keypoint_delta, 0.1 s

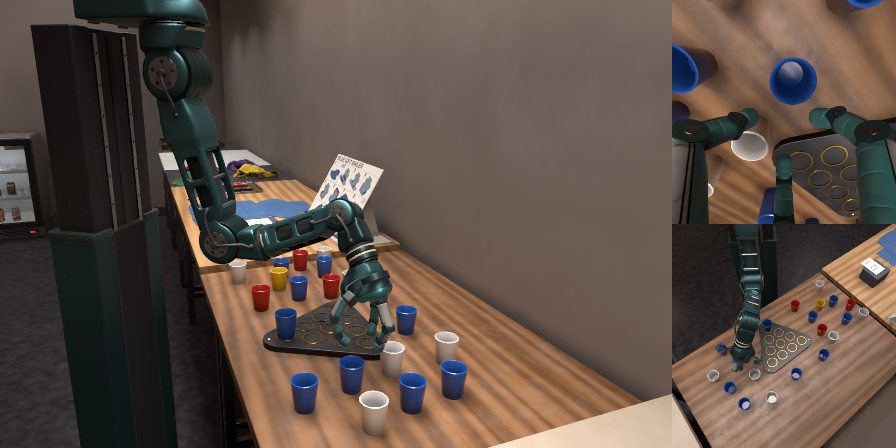R 61 483 900, 0 100 0, -61 0 79, 58, tips 0 -38 152, 32 19 152, -33 19 152. Base. Camera 1352, 0 27 96, 100 -1 0

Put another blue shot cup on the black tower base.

R482499473503500497496500504t500499500i501501500m499501500 B500500500
